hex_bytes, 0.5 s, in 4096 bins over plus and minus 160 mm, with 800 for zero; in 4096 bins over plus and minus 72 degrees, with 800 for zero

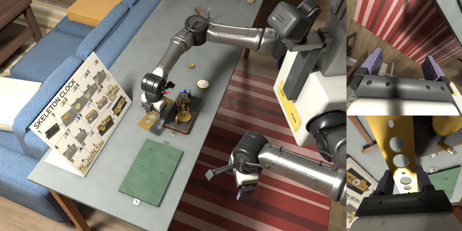R -75 1061 824, -1 100 0, 83 1 -55, 54. L 200 860 411, 0 100 0, -13 0 99, 94. Base. Camera 1946, 0 80 60, 100 0 0

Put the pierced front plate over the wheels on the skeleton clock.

C2CAF56337FB7FE70F883800800800800800800000800800800
